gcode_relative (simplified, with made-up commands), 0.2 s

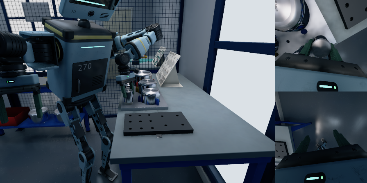R 374 -470 188, 15 -10 -98, -57 -82 0, 80. L 349 59 86, 20 -2 -98, -11 -99 0, 55. Base. Camera 890 -582 406, -56 76 -34, 81 59 -1

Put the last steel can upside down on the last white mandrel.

T2 G91 G1 X-0.5 Y-0.5 Z-13.6 A0.0 B0.0 C0.0 S47.2
